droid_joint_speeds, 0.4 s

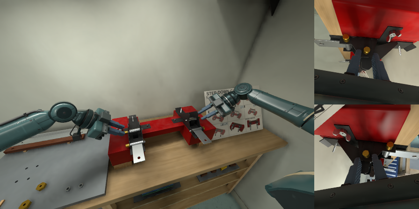R joints 64 77 -61 84 129 -75 79, 482 -370 186, 23 71 -67, -93 -4 -36, 26. L joints 78 44 -77 104 101 -54 141, 480 38 187, 13 -70 -70, 99 1 17, 26. Torso joints 428. Base. Head -15 31. Camera 116 -24 519, 83 -23 -52, -27 -96 0

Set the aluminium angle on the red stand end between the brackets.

[0.30, -0.03, 0.12, 0.29, -0.43, -0.64, -0.34, 0.77, -0.06, 0.66, 0.14, 0.30, 0.13, -0.18, -0.18, 0.85, 0.000, 0.000, 0.000, 0.000, 0.00, 0.00]
